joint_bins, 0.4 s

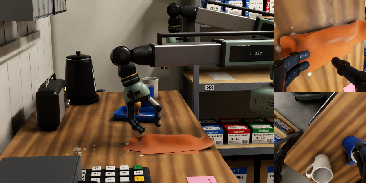R joints -27 102 234 0 -102 -63, 618 126 1063, 0 0 -100, 0 100 0, 126, tips 0 -75 146, 12 74 147, -12 74 147. L joints 56 91 211 -12 -110 -32, 323 654 954, -35 -15 -93, -83 -41 38, 41, tips 0 31 146, 12 -28 147, -12 -28 147. Torso joints 663. Camera -524 1639 1365, 66 -72 -22, -74 -67 -1

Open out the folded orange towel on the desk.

128 128 128 128 128 128 255 128 128 128 128 128 128 128 128 128 121 118 156 119 124 123 81 128 130 129 128 124 129 128 127 128 128
